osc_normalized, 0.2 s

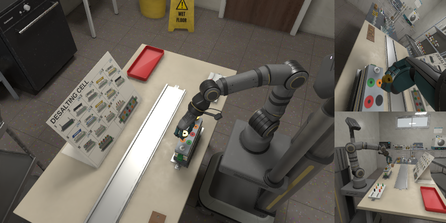R 346 229 145, 0 0 -100, 56 83 0, 20, tips 13 22 104, 20 53 105, 5 55 105. Base. Camera 189 754 1033, 24 -54 -80, -92 -40 0

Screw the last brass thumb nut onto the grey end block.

[-0.024, 0.124, -0.051, 0.001, -0.001, 0.121, 0.88, 0.000, 0.000, 0.000, 0.000, 0.000, 0.000, 0.000, 0.000, 0.000, 0.000, 0.000, 0.000]
